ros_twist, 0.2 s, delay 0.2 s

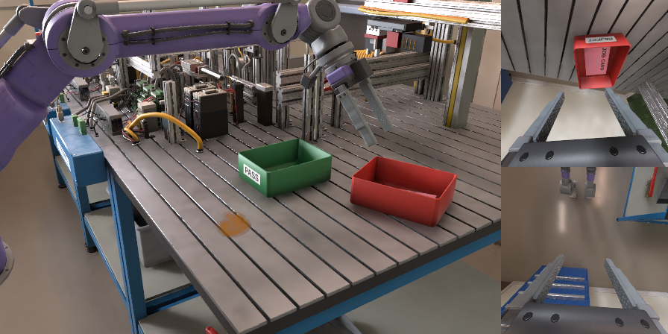R 445 87 311, 0 0 -100, 0 100 0, 80. L 154 899 156, 52 26 -81, -44 90 0, 80. Camera 727 290 451, -79 46 -41, 51 86 -1

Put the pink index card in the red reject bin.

right_twist: {linear: {x: 0.000, y: 0.000, z: 0.000}, angular: {x: 0.00, y: 0.00, z: 0.00}}
right_gripper: {position: 0.080}
left_twist: {linear: {x: 0.000, y: 0.000, z: 0.000}, angular: {x: 0.00, y: 0.00, z: 0.00}}
left_gripper: {position: 0.080}
